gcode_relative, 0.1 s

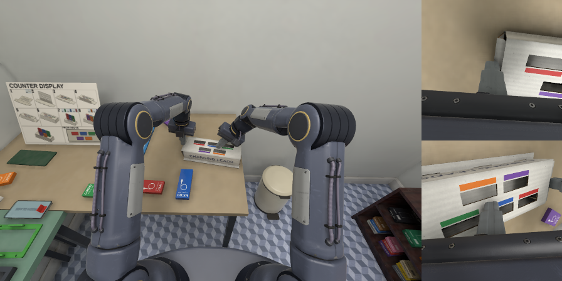R 578 -19 866, 8 53 -84, 12 84 54, 0. L 601 150 860, 1 7 -100, -13 -99 -7, 0. Base. Head 2 47. Camera 50 3 1466, 68 2 -73, 3 -100 0

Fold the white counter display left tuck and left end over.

T2 G91 G1 X0.2 Y1.7 Z1.0 A-3.6 B0.8 C0.0 S0.0
